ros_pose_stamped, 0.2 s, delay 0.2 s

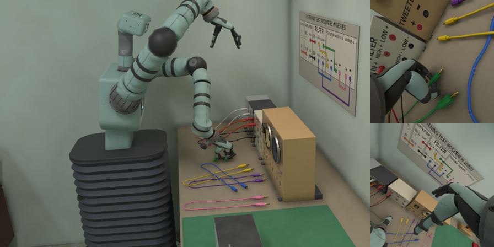R 456 -141 1305, -6 10 -99, 100 -7 -6, 81, tips 13 -10 103, 18 89 104, 3 90 105. L 440 -72 798, 0 21 -98, -100 0 0, 1, tips 15 -29 89, 15 -48 90, 6 -36 60. Base. Camera 293 -1737 1562, -1 94 -33, 100 -2 -9
right_pose: {position: {x: 0.4565, y: -0.1413, z: 1.3051}, orientation: {x: -0.730, y: -0.681, z: -0.016, w: 0.057}}
right_gripper: {position: 0.0806}
right_thumb: {thumb_x: 0.0126, thumb_y: -0.0103, thumb_z: 0.1033}
right_index: {index_x: 0.0178, index_y: 0.0890, index_z: 0.1043}
right_middle: {middle_x: 0.0034, middle_y: 0.0896, middle_z: 0.1053}
left_pose: {position: {x: 0.4405, y: -0.0721, z: 0.7979}, orientation: {x: -0.705, y: 0.702, z: 0.075, w: 0.074}}
left_gripper: {position: 0.0006}
left_thumb: {thumb_x: 0.0150, thumb_y: -0.0292, thumb_z: 0.0888}
left_index: {index_x: 0.0154, index_y: -0.0485, index_z: 0.0904}
left_middle: {middle_x: 0.0056, middle_y: -0.0363, middle_z: 0.0595}
base: {forward: 0.0000, left: 0.0000, turn_left: 0.000}

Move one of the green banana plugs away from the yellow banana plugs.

right_pose: {position: {x: 0.4563, y: -0.1414, z: 1.3052}, orientation: {x: -0.730, y: -0.681, z: -0.016, w: 0.057}}
left_pose: {position: {x: 0.4398, y: -0.0717, z: 0.8015}, orientation: {x: -0.705, y: 0.702, z: 0.075, w: 0.074}}
left_gripper: {position: 0.0000}
left_thumb: {thumb_x: 0.0159, thumb_y: -0.0398, thumb_z: 0.0842}
left_index: {index_x: 0.0177, index_y: -0.0375, index_z: 0.0857}
left_middle: {middle_x: 0.0056, middle_y: -0.0363, middle_z: 0.0556}
base: {forward: 0.0000, left: 0.0001, turn_left: 0.000}
